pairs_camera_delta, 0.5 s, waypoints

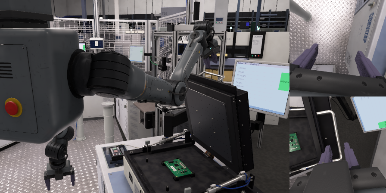R 338 -169 1178, 38 64 67, 78 -60 14, 33. L -385 403 1067, -8 87 49, 95 -9 31, 94. Base. Camera 924, 0 -96 -27

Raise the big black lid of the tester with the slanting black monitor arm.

R: position x=-4 y=-8 z=-8 rotation rx=-0.3 ry=+0.3 rz=+0.3 | L: position x=+0 y=+0 z=+0 rotation rx=+0.1 ry=+0.5 rz=-0.1 | base forward=+0 left=+0 turn_left=+0.0
